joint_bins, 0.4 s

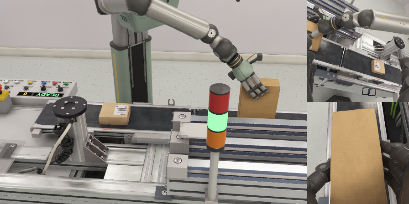R joints 109 14 -130 77 -19 7 -150, 749 31 121, 48 48 -74, 71 -70 0, 58, tips 0 -39 145, 23 37 147, 0 37 147, -23 37 147. L joints 95 63 -41 132 -68 16 -119, 460 107 444, 49 -72 -49, -58 -69 43, 126, tips 0 76 145, 23 -74 147, 0 -74 147, -23 -74 147. Torso joints 741. Camera 1530 -1091 931, -67 50 -55, 62 79 -3

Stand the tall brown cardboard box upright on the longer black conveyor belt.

128 128 128 128 128 128 128 147 128 120 128 128 136 128 128 136 128 128 136 128 128 128 128 128 128 128 128 255 128 128 128 128 128 128 128 128 128 128 128 128 128
